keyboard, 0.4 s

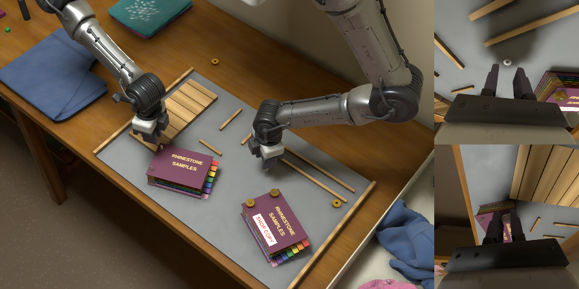R -170 1252 928, 0 100 -1, 35 1 94, 16. L 133 1305 891, 0 100 0, 34 0 -94, 30. Base. Camera 2185, 0 81 58, 100 0 0

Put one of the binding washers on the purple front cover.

R> d18 f16 s6 q2 x16
